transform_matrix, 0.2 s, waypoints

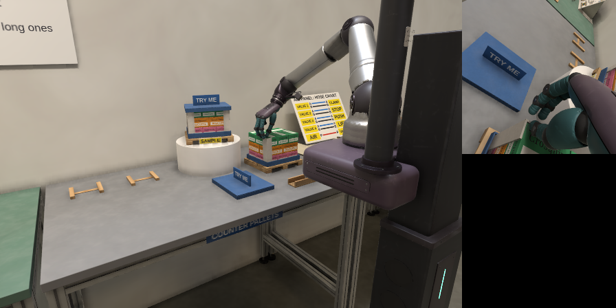R 573 -48 988, 3 4 -100, 4 100 4, 6, tips 15 45 123, 25 65 126, 7 67 126, -10 43 56, -21 42 51. Base. Camera -390 695 1275, 82 -48 -29, -51 -86 -3
matrix: -0.999 0.042 0.029 0.573 0.043 0.998 0.043 -0.048 -0.027 0.044 -0.999 0.988; gripper: 0.006; thumb: 0.015 0.045 0.123; index: 0.025 0.065 0.126; middle: 0.007 0.067 0.126; ring: -0.010 0.043 0.056; little: -0.021 0.042 0.051
base: 0.000 0.000 0.000

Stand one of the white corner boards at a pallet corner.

matrix: -0.999 0.041 0.027 0.571 0.042 0.998 0.043 -0.051 -0.025 0.044 -0.999 0.987; gripper: 0.009; thumb: 0.015 0.042 0.124; index: 0.025 0.064 0.126; middle: 0.007 0.066 0.126; ring: -0.011 0.042 0.056
